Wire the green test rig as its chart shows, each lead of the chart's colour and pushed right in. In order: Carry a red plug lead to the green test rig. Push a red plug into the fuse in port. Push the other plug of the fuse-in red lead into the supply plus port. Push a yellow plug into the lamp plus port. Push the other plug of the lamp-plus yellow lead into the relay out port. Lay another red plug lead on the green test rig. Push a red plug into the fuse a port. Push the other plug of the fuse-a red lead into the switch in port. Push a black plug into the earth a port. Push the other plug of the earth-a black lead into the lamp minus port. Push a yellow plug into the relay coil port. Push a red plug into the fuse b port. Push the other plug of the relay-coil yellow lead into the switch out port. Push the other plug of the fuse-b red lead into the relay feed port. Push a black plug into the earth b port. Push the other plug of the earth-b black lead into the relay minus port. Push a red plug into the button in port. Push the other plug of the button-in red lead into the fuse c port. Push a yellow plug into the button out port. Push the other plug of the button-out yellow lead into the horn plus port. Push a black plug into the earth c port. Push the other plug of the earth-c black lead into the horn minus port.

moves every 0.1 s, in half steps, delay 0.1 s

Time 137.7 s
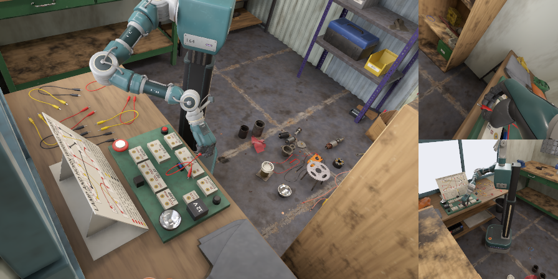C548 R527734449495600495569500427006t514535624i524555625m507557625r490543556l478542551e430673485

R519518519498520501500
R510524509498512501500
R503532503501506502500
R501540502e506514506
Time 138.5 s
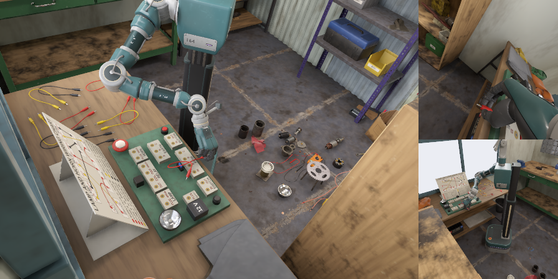C548 R530744452493600495559500419006t514535624i524555625m507557625r490543556l478542551e437683487

hold
Rt503518493i498493497m498491496
hold
hold
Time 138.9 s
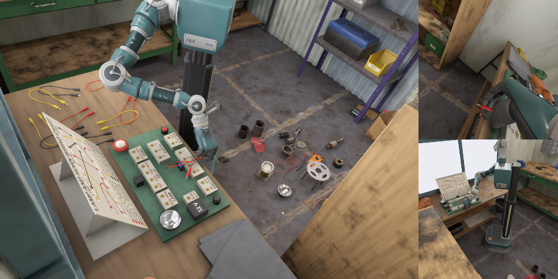C548 R529745452493600495559500419006t515536624i523556625m505557625r490543556l478542551e437683487

R503502501
R503504501
R503506501
R503508501498500501500
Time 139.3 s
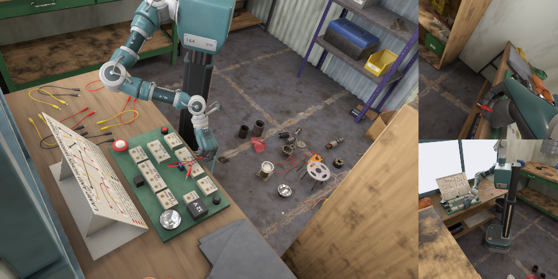C548 R530745452493600495559500419005t515536624i523556625m505557625r490543556l478542551e437684487

R503508501
R503508501
R503508501
R503508501
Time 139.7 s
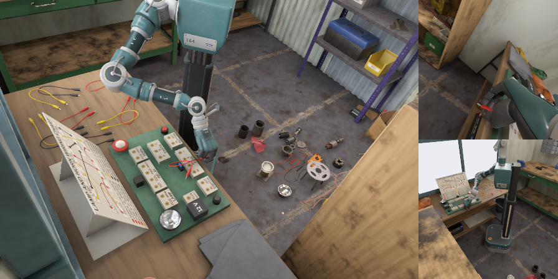C548 R530747452493600494559500419005t515536624i523556625m505556625r490543556l478542551e437684488

R501508502
R501508502
R501506502i499494498
R501506502
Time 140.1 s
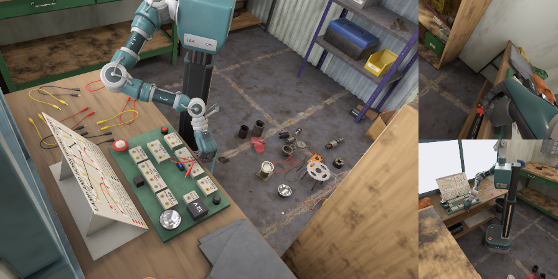C548 R529749452493600495559500419000t516545621i523553624m505550622r490543556l478542551e437685488

R503500501t499492504i501503502m501503503r500498510l501497508
Rt499496504i501499502m501501503
Rm501499502
Rt500502500m501500500l500500502
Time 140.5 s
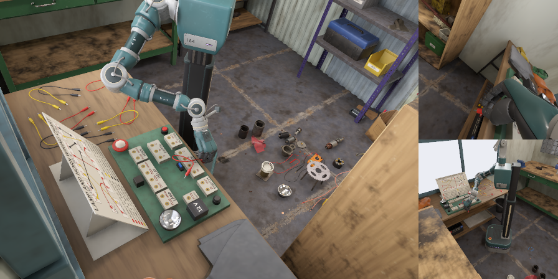C548 R530749452493600495559500419000t515540624i524554626m506552625r490540565l479539558e437686488

Rt501510497i499494498m500495498r500500499l500501500
Rt502517493i498492496m499492496r500500497l500500498
Rt502520492i497490496m499490495
Rr500500497l501500497
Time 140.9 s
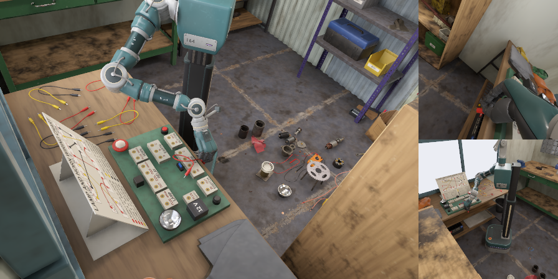C548 R530749452493600494559500419000t515544624i524550625m506550625r490541564l479539558e437686488

Rr500500497
Rl501501498
Rt502516493r500500497l500500498
Rm498492496l500500498
Rr500501497l500500498
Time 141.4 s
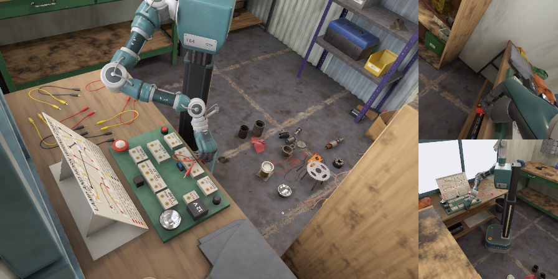C548 R530749452493600494559500419000t515544624i523550625m507550625r490541560l479540555e437686488

Rt502517493l500501498
Rt502517493m500492496
hold
R503498503499500503500t502510495i499496497m501496497r500500501l500500501
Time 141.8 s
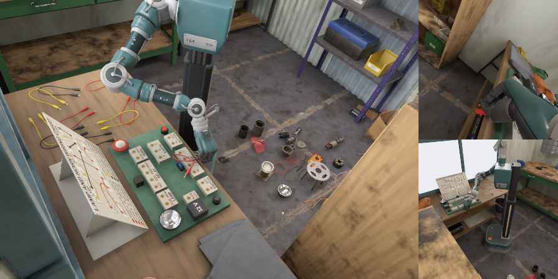C548 R530749452493600494559500419000t515545623i523550625m505549625r490541557l479541552e437686488

R506496504498500505500t501496499i500506499m501507499r500498503
R511494507496500508500t500485501i501514501m501515501r500499505l500499505
R513492508493500511500t500484502i501513501m500515502l500499504
R513492508490500514500i500509500m500510501r500500503
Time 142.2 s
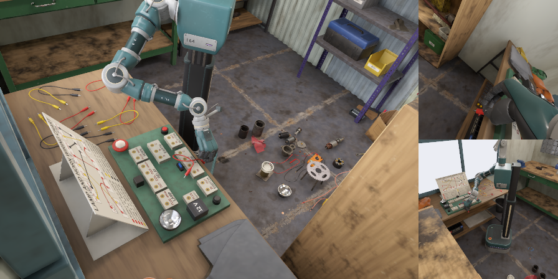C548 R530748453490599493559500419001t515541623i524557625m506556624r490540560l479540554e439686487

R511494507487500517500r500500502l500500502
R511494507486500520500t500498500r500500502
R511494507486500520500r500500502l500500502
R508494506487500517500r500500502
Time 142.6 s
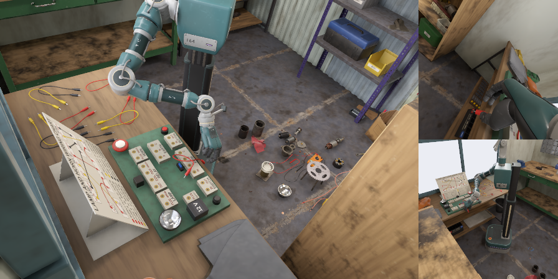C548 R532747454479597485559500419022t515529625i524565625m506566625r490540564l478540558e445686485

R506496504490500514500
R503498503
hold
hold
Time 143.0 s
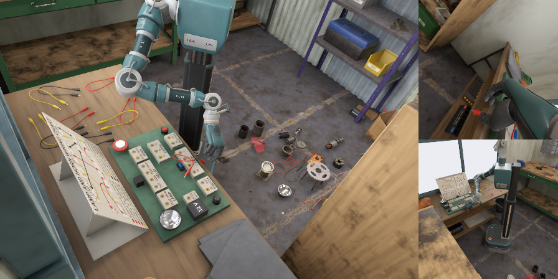C548 R533745454470593478559500419022t515528625i524565625m506566625r490540566l478540559e450686484

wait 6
R501502502
hold
hold
R501500502
hold
Rt500501500i500499500m500499500
R501500502t500505499
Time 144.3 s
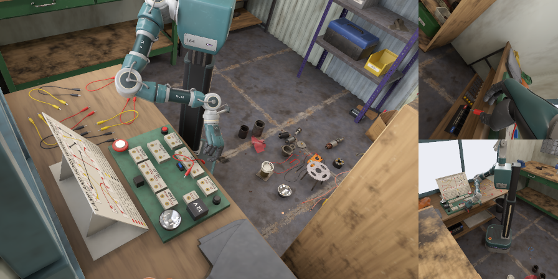C548 R532746454470593478559500419022t515528625i524565625m506566625r490540566l478540559e450686484

R498502501502500495500t500501499i500500501
R496504499506502492500t500499500
R491506499507502489500
R491506499506500487500
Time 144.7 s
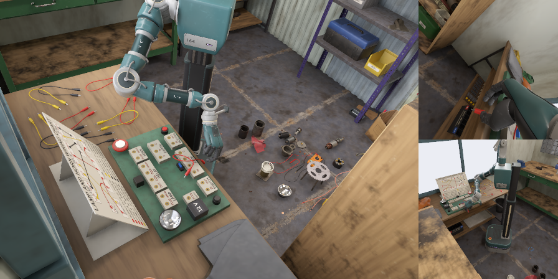C548 R532747454473594481558500419021t515530624i524565626m506565625r490540566l478540559e448687485

R491508499507500485500e471496508
R493510498507500485500
R493510498508502487500
R493510498508502487500
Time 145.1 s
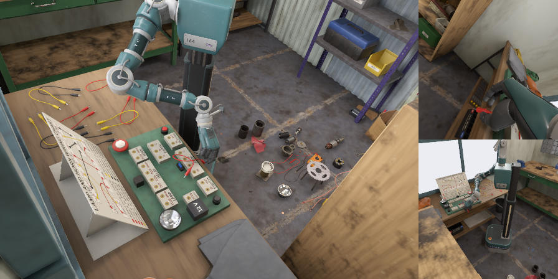C548 R530749454483598486558498419021t515529624i524565626m506565625r490540566l478540559e442686486

R495510498508502487500
R497512499
R500514500
R503514501
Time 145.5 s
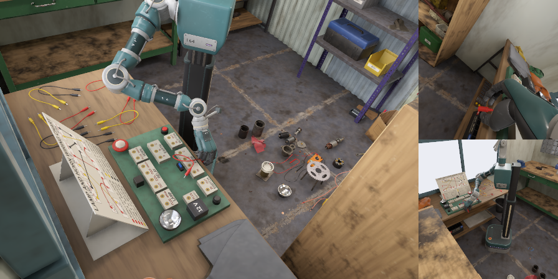C548 R529751453490599491557498418021t515529624i524565626m506565625r490540566l478540559e438687489

R503512501
R500512500
R500512500
R502512499
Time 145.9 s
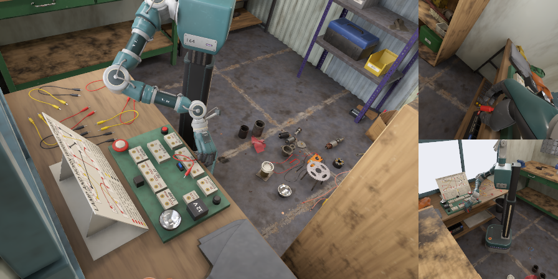C548 R529754453490599491557498418021t515529624i524565626m506565625r490540566l478540559e439689490

R503510501l501499501
R503510501
hold
R501504502
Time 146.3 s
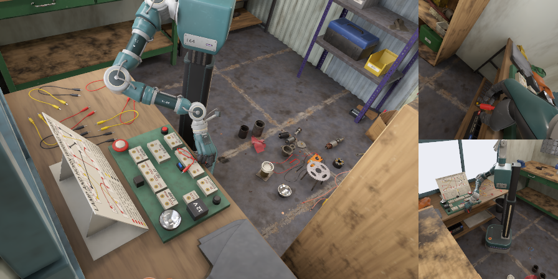C548 R529756453490599490557498418022t515529624i524565626m506565625r490540566l479539560e439690490

R503500501
hold
hold
hold
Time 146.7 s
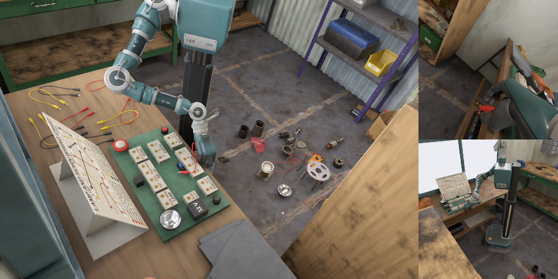C548 R529755453490599490557498418022t515529624i524565626m506565625r490540566l479539560e439690490

Rl500501500
hold
R501500502500498500500i500498499
R500502500500494500500t500505499i500496499m500498500l500500499
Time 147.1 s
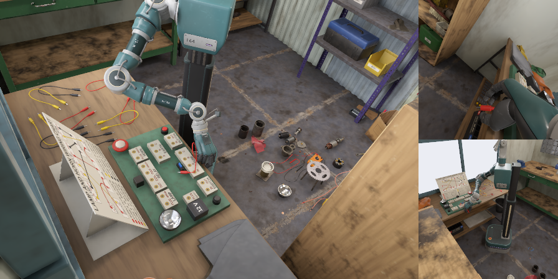C548 R529755453490599490557498418022t515529624i524565626m506565625r490540566l479539560e439690490

R500502500501488502500t500502500i500498500l500499500
R502504499499482503500t500505499i500498500l500500499
R503504501499476503500t500499500i500501500l500500501
R501504502499472504500
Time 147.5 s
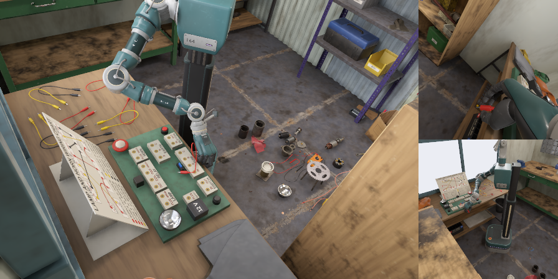C548 R529756453489599489565498424015t515532624i524562625m506563625r490540566l479539559e438688490

R500502500501474504500i500501500
R500500500501480502500
R501502502501486502500
hold
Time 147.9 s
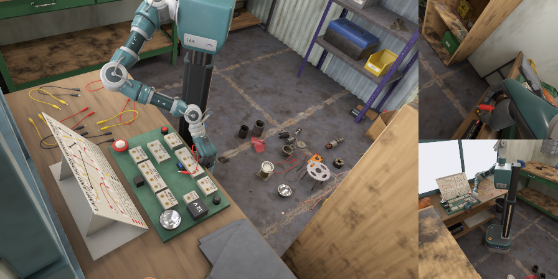C548 R529756453489599487576500436018t515530624i524563625m506563625r490540566l479539560e437684488

hold
hold
hold
hold
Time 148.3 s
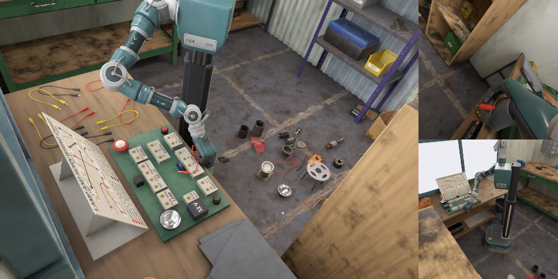C548 R529757453489599487578500437018t515530624i524563625m506563625r490540566l479539560e437683487

hold
R505498502
R506496506
hold
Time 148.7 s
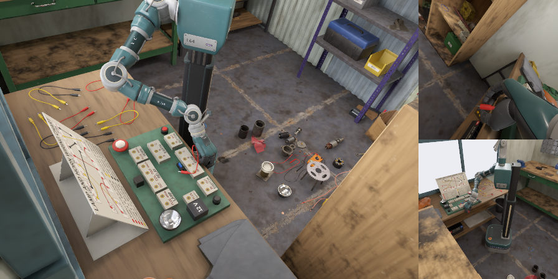C548 R529756453489599487578500437018t515530624i524563625m506563625r490540566l479539560e437683487

hold
R503500501
hold
hold
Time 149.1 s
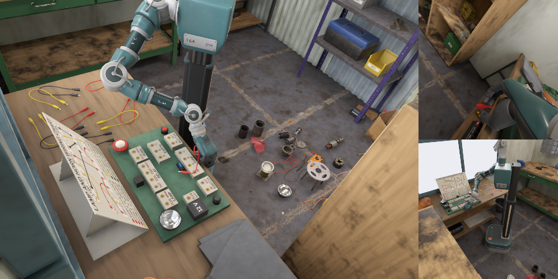C548 R529756453489599487578500437018t515530624i524563625m506563625r490540566l479539560e437684487

hold
Rt500504500i500496500m500496500
hold
Ri500495500m500495500
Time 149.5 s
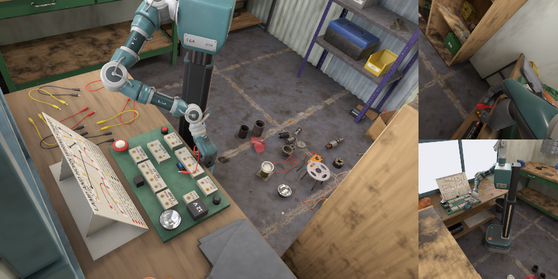C548 R529756453489599487578500437014t515532624i524561625m506561625r490540566l479539560e437684487

Rt500503500i500495500m500495500
Rt500503500i500495500m500495500
Rt500503500i500495500m500495500
Rt500503500i500495500m500495500
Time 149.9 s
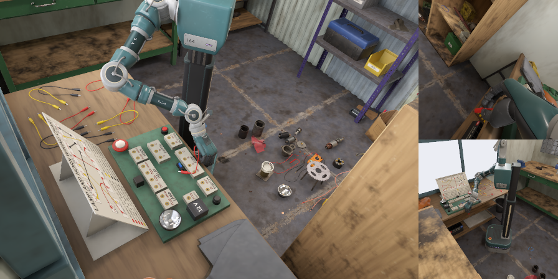C548 R529756453489599487578500437004t515536624i524555625m506555625r490540566l479539560e437684487

Rt500503500i500495500m500495500
Rt500503500i500494499m500495500
Rt500504501m500495500
hold
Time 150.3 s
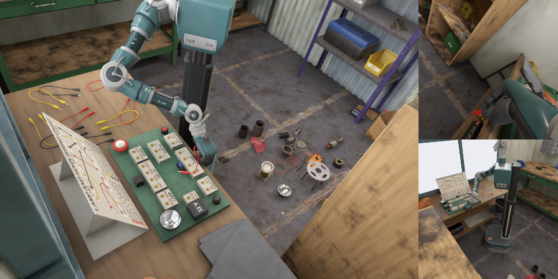C548 R529756453489599487578500437000t515539625i524549625m506549626r490540566l479539560e437684487

Rt500506500i499498499
Rt500508499
Rt500509497i498497499m500496498l500500499
Rt501515494i497494498m499492496r500500497l500500497
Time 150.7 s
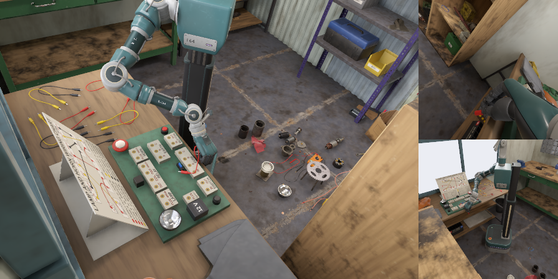C548 R529756453489599487578500437000t515542626i525549625m506548626r490540566l479539560e437684487

Rt502522491i496488495m499490494l501500497
Rt502521492r500500497
Rr500500497l501501497
hold
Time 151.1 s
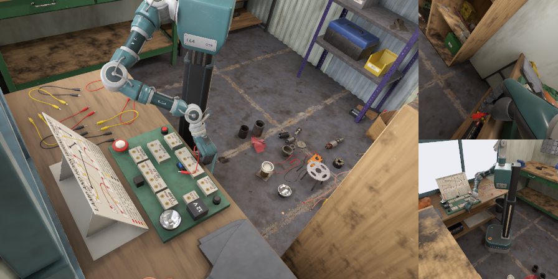C548 R529756453489599487578500437000t514547624i525548625m504544624r490540563l479539557e437684487

Rr500500497l500500498
Rr500500497l500500498
Rl500500498
Rr499501498l500501498
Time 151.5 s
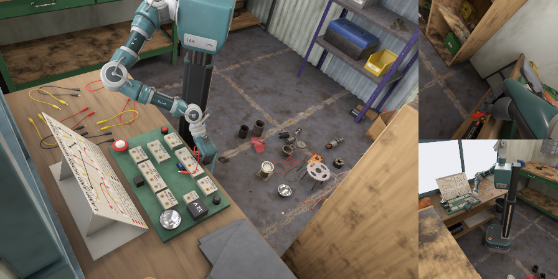C548 R529756453489599487578500437000t514548624i525548625m504544624r491540559l479540554e437684487

hold
Rr500501499l500501499
Rr500501499l500501499
Rr500501499
Rr500501499l500501499
Rr500501499
Rr500501499
Rr499501499
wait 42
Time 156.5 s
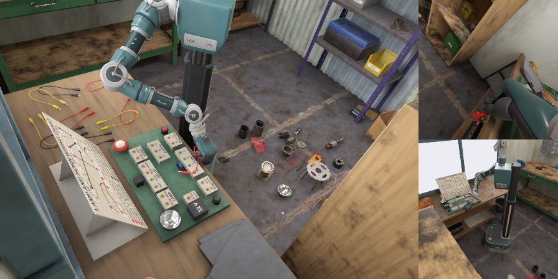C548 R529756453489599487578500437000t514548624i525548625m504544624r490543556l478542551e437684487

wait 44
R511498509t502512495i497493497m501495497r500500501l500499501
R520498514498500501500t501498499i499503500m502507500r501498503l501498502e515504495
R525498517495502504500t501482501i500516501m502520502r500498506l501499505
R522498514491504510500t501480501i499521500m502522502r500498508l500498505
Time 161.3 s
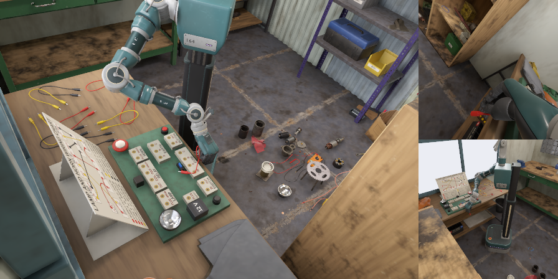C548 R531756455489598486577500437000t515548623i525551625m504547623r490541558l478541552e438684487

R515500514486508515500t500477502i499515500m501516501r500499507l500499503
R512502511483510518500i499508500m501509500r500500504l500500502
R508504510480510522500l500500502
R506502506478510522500
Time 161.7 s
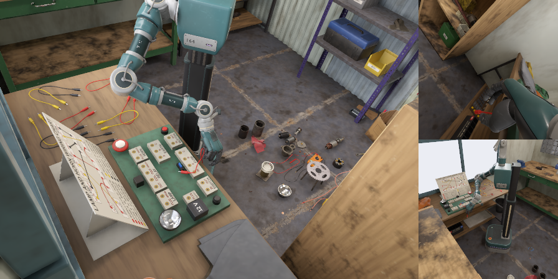C548 R534756457477595478574502432028t515525625i524569626m506568625r490540565l478540557e445688486

R506502506480510522500i500501500l500500502
R506504506480510522500l501500501
R504506507480512522500e552512499
R504508507480512522500
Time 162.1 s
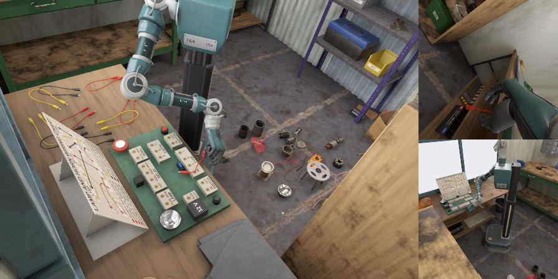C548 R534756457461586467568502427031t515524625i524570626m506570625r490540566l479540559e454691486

R504508505478510522500
R502510506478510522500e546528516
R503508508480510522500e539538527
R500508506483508518500e531538534
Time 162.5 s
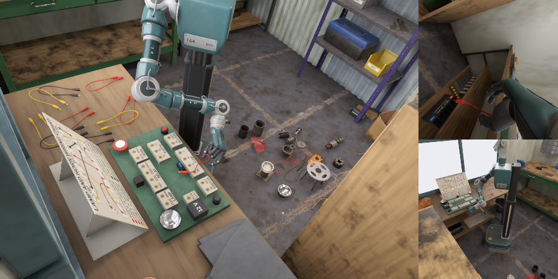C548 R534758458446573458562501421031t515523625i524570626m506570625r490540566l479540559e464695488

R499506504487506513500e522530528
R499506504491504510500
hold
hold
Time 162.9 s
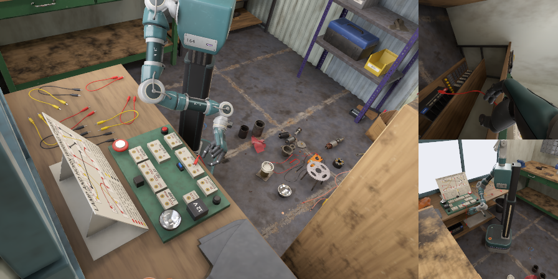C548 R533759459438565455559500419031t515523625i524570626m506570625r490540566l479540559e469701493

hold
hold
hold
hold
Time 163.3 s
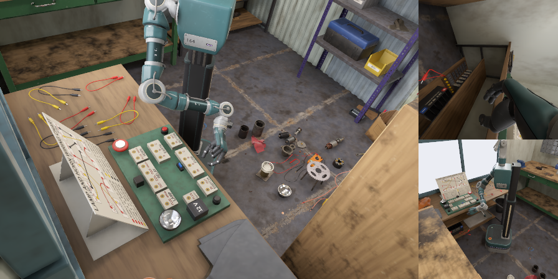C548 R533759459438564455559500419031t515523625i524570626m506570625r490540566l479540559e470701493

hold
hold
hold
hold
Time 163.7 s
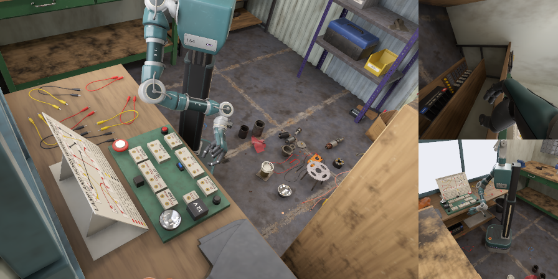C548 R533759459438564455559500419031t515523625i524570626m506570625r490540566l479540559e470701493

hold
hold
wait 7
Rt499496501i499506501m500496497
Rt499484502i497518502m499483485
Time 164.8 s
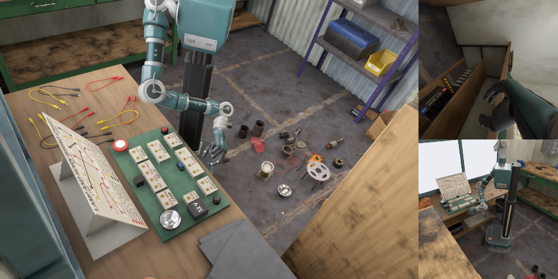C548 R533759459438564455559500419031t515523625i524570626m506569625r490540566l479540559e470701493

Rt500473500i496529500m499474466
Rt501471497i495528497m500482462
Rt501480497i494517496m501493468
Rm501498485
